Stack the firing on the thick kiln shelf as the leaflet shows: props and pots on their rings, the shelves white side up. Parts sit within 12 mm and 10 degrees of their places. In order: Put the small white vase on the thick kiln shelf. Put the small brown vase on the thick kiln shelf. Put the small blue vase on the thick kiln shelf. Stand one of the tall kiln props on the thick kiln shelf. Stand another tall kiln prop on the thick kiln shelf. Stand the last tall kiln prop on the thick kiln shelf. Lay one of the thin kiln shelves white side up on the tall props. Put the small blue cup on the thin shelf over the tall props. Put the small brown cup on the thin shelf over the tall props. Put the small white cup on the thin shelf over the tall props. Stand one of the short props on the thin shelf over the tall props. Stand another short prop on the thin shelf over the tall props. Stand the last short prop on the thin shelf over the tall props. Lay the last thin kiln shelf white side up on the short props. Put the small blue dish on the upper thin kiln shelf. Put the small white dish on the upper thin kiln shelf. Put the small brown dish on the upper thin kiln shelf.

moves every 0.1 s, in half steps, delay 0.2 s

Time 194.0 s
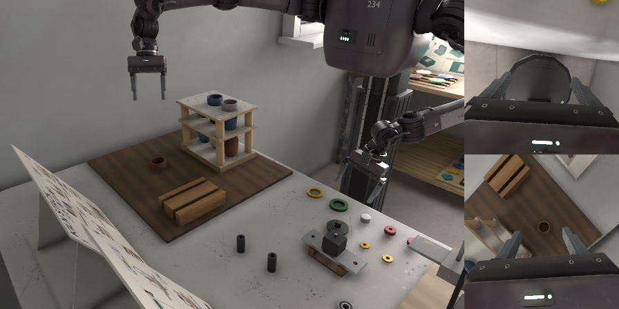C529 R435586501501594465400500496076e497514568 L598659476472596500433480571110e700575475

hold
hold
hold
hold
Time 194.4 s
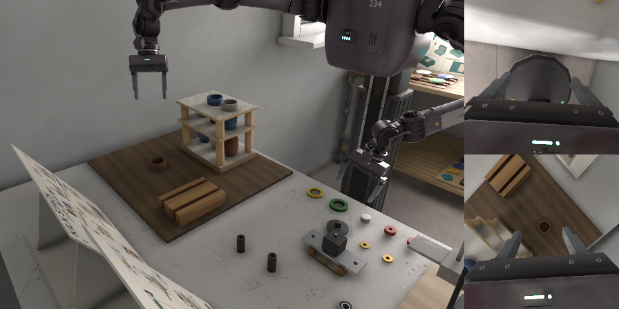C529 R436586501501594465400500496076e497515567 L599659476471596500433480571110e700575476

R504516501
R502540500
R502568500
R500586500
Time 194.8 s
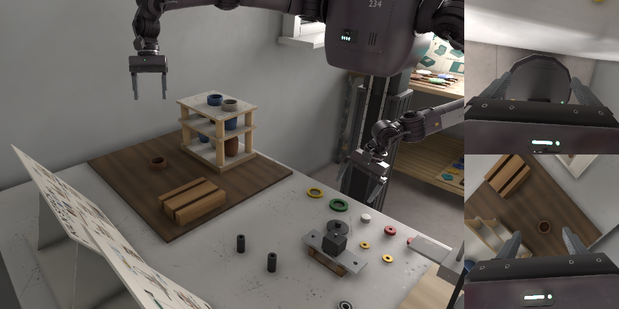C529 R436587501501594465400500496076e497515567 L599659476471596500433480571110e700575476

R500594500
R500596498
R500598498 L502500500
R500594500
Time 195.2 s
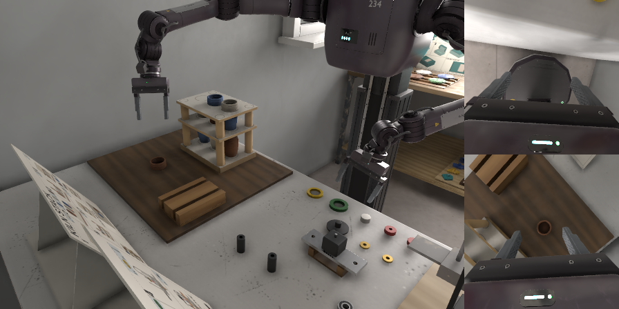C529 R435606501501594465400500496076e497524565 L599659476471596500433480571110e700575476

R498580500
R498564500
R500544500
R502526500
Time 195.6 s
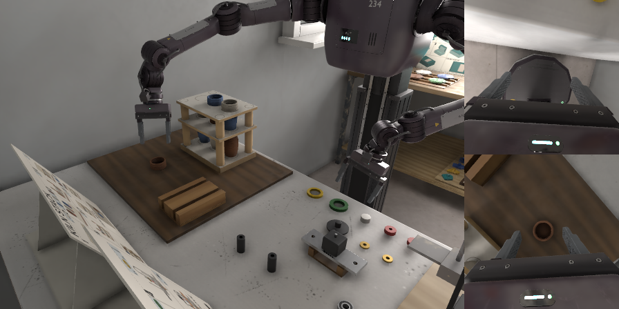C529 R434627501502594465400500496076e498535558 L599659476471596500433480571110e700575476

R504510499
R504502499
hold
hold
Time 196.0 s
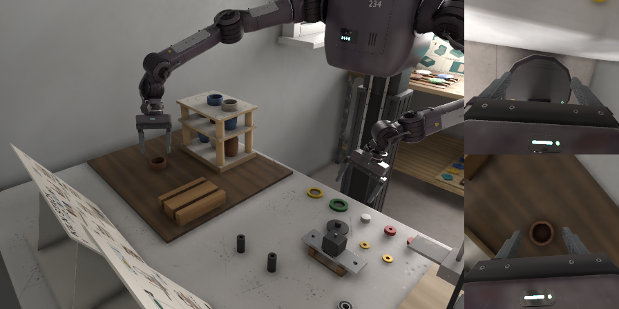C529 R434634501501594465400500496076e499540553 L599659476471596500433480571110e700575476

R504514501
R503530504e510522476
R502538502e515530465
R504538501e518534463
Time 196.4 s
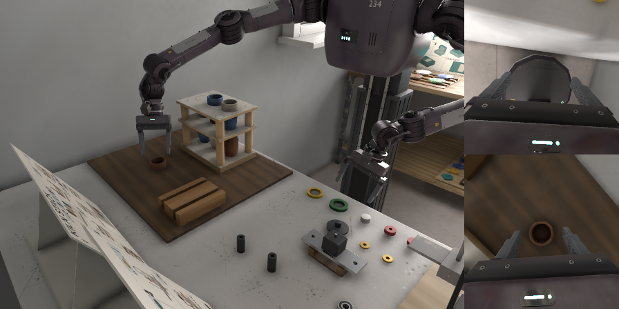C529 R434636501501594465400500496076e500541552 L599659476471596500433480571110e700575476

R506530501e516530471
R504518501e513522482
Re506512489
hold
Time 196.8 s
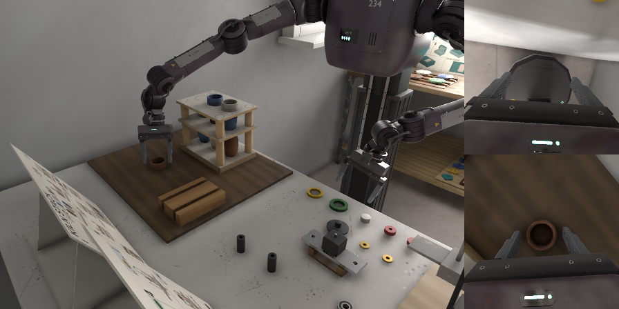C529 R434644501501594465400500496076e503547546 L599659476471596500433480571110e700575476

R504498501
R504498501500500500470
hold
hold
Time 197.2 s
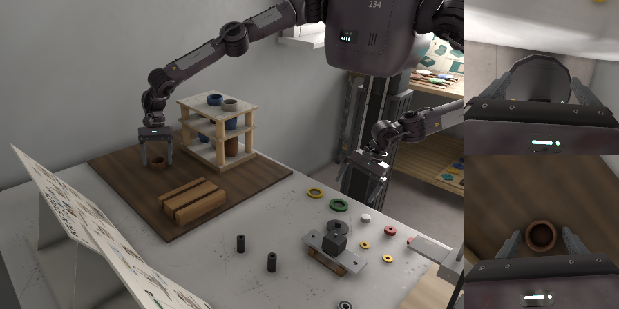C529 R434645501501594465400500496076e504548544 L599659476471596500433480571110e700575476

hold
hold
hold
R504494501
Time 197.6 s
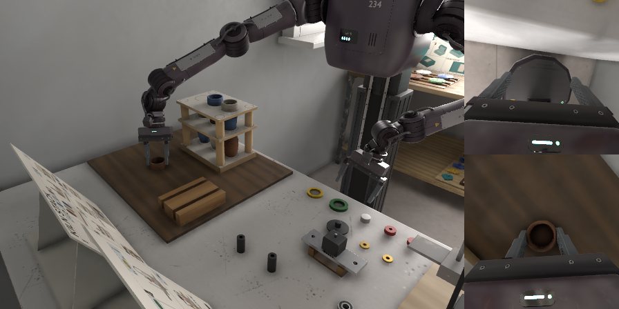C529 R434645501501594465400500496052e504549544 L599659476471596500433480571110e700575476

R504478501500500500492
R504462501
R504456501
R506460501
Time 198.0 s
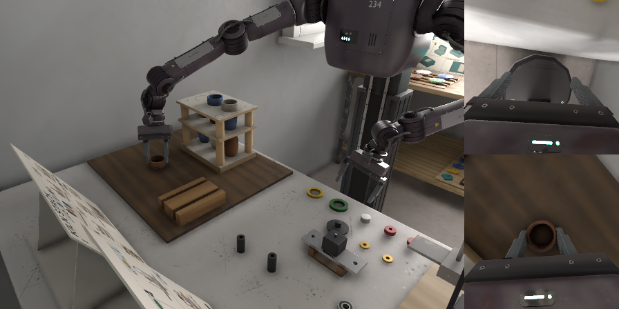C529 R434643501501594465400500496052e503547545 L599659476471596500433480571110e700575476

R506476501
R504490499
hold
hold
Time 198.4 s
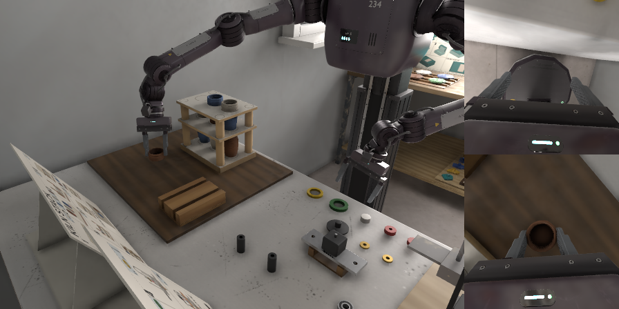C529 R434636501501594465400500496051e500542551 L599659476471596500433480571110e700575476

hold
hold
R509480509500498500500
R517458516
R526430524500498500500
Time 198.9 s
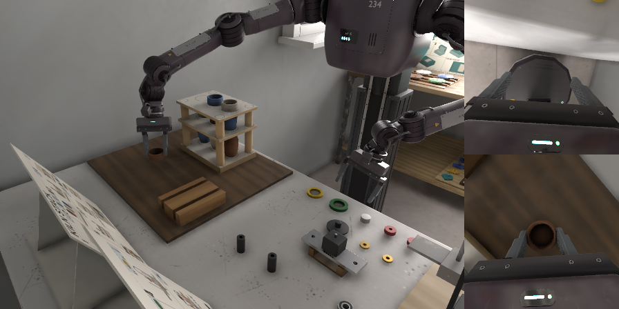C529 R434636501502594465400500496051e500542551 L599659476471596500433480571110e700575476

R533414529500496500500e492446590
R536404533500494500500
R539402532
R537398533500496500500
